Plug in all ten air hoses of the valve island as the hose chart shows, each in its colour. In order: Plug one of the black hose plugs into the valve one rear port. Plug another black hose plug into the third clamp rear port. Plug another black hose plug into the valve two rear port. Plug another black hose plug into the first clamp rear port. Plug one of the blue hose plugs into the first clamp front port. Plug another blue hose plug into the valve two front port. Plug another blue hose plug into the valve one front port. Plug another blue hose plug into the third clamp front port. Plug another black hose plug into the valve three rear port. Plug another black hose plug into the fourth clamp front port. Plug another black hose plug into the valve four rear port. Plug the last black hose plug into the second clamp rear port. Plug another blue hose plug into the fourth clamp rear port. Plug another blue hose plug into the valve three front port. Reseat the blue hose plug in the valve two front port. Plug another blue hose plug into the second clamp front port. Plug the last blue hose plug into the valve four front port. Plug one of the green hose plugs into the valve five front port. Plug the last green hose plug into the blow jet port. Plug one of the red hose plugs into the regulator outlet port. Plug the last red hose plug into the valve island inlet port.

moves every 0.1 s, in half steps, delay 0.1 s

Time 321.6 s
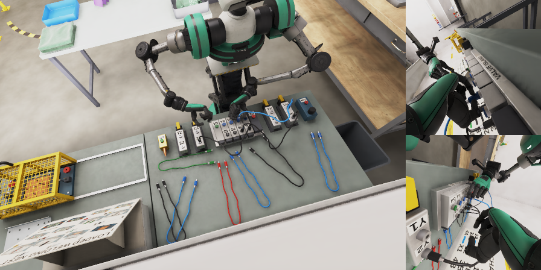C562 R481710378544546423587500550010t518529606i517565607m507543574r490540566l479539559e402675474 L523726393509523403600497508007t518468607i519439608m507455562r490457556l478458551e624686448

L497482531i499495499m500502507r500502506l500502505
L497478527i498497499m500501508r500501505l500501504
L499476523m500501507r500501503l500501503
L499484513m500500505r500500502l500500502
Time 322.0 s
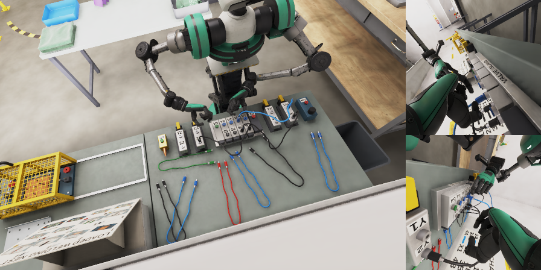C562 R481709378544546423587500550010t518529606i517565607m507543574r490540566l479539559e402675474 L523722398509524403600497508011t518472606i518434608m507456570r490459561l478460555e624686449

Lr500500502
L500498500r500500502
Lr500500502l500500502
Lm500500501r500500502
L509500503500502500500r500500502
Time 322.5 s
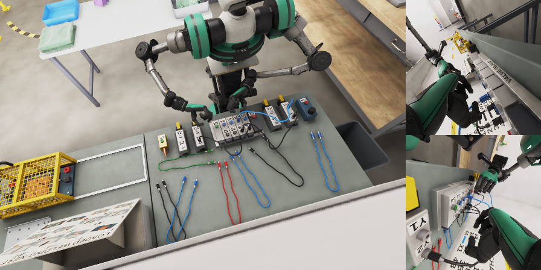C562 R481709378544546423587500550010t518529606i517565607m507543574r490540566l479539559e402675474 L523720400509524403600497508011t518472606i518435608m507457574r490459564l478460557e625686449

L526498509r500501502l501501502e525482515
L548498513499504503500
L566496515501504504500
L579498516501504504500
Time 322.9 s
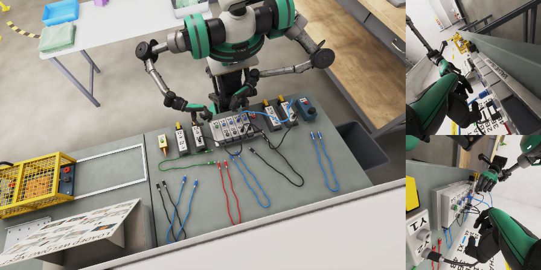C562 R481710378544546423587500550010t518529606i517565607m507543574r490540566l479539559e402675474 L529720401506524403600498506011t518472606i518434608m507457574r490460566l479461560e633681456

L582496513e564450578
L583498508500502500500
L583498501
L577500498
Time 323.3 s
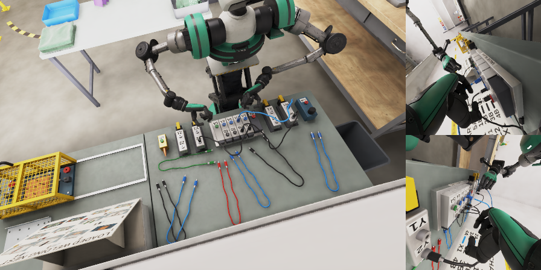C562 R481709378544546423587500550010t518529606i517565607m507543574r490540566l479539559e402675474 L545720404504524403600500504011t518472606i518434608m507457574r490460566l479461560e644671472

L567498495
L553498492
L539500493
L524500496
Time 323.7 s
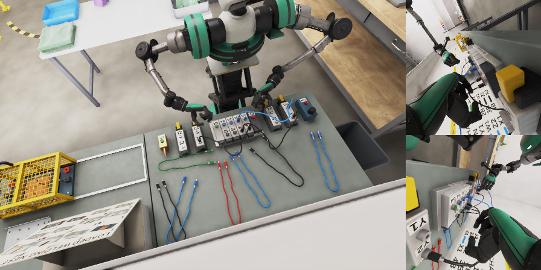C562 R481709378544546423587500550010t518529606i517565607m507543574r490540566l479539559e402675474 L558719403504524403600500504011t518472606i518434608m507457574r490460566l479461560e647665483

hold
hold
hold
hold
hold
